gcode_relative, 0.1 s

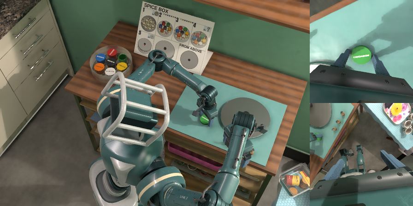R 351 -225 1132, 0 0 -100, 0 -100 0, 110. L 451 115 821, 0 0 -100, -8 100 0, 67. Base. Camera -147 -690 2348, 22 54 -81, 90 -43 -4

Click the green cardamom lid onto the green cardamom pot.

T2 G91 G1 X0.0 Y0.0 Z0.0 A0.0 B0.0 C0.0 S26.9
